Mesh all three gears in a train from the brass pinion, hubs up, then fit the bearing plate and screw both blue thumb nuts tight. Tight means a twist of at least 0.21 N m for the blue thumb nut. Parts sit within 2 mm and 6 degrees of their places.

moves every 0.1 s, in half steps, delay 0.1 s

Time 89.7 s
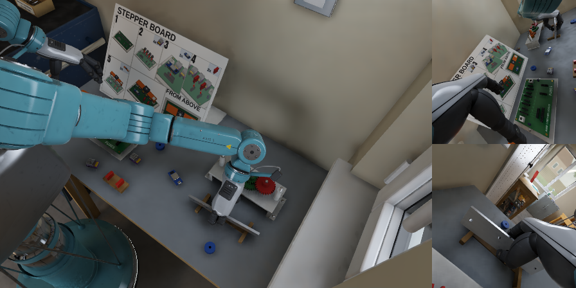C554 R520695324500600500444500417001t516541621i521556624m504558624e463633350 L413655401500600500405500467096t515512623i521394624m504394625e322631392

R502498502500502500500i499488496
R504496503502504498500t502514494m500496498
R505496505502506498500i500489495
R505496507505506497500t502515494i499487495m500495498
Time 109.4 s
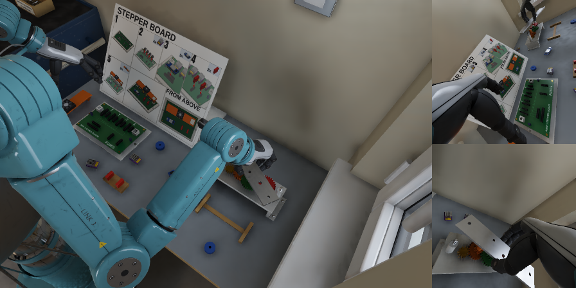C554 R535665345500600500586500550040t515521624i522575625m504576625e469639280 L413655401500600500405500467096t515512623i521394624m504394625e322631392

R507502509500460500500
R507504509502462500500
R505506507502464500500
R503508505500468500500
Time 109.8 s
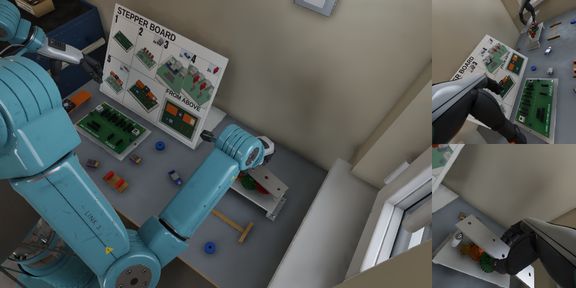C554 R536666347500600500569500573040t515521624i522575625m504576625e475635276 L413655401500600500405500467096t515512623i521394624m504394625e322631392

R504508503500474500500
R502508502500482500500
R500506500500488500500
R498504498500492500500
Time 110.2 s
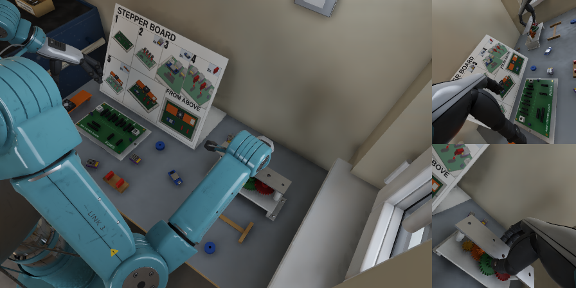C554 R536668347500600500557500582040t515521624i522575625m504576625e477632274 L413655401500600500405500467096t515512623i521394624m504394625e322631392

hold
R500500500500498500500
hold
hold
